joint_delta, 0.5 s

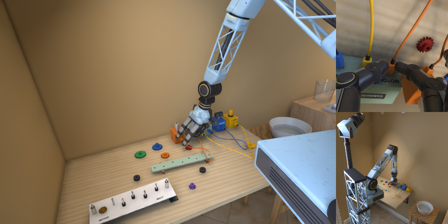R joints -11 48 12 114 -12 6 -85, 655 260 47, 18 20 -96, -43 90 10, 9, tips 0 -18 175, 30 99 175, 0 15 177, -30 98 175. Torso joints 586. Camera -198 491 610, 90 -9 -43, -14 -99 -7

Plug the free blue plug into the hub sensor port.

R500500501502500499499511t500494501i500524484m500507502r500522485
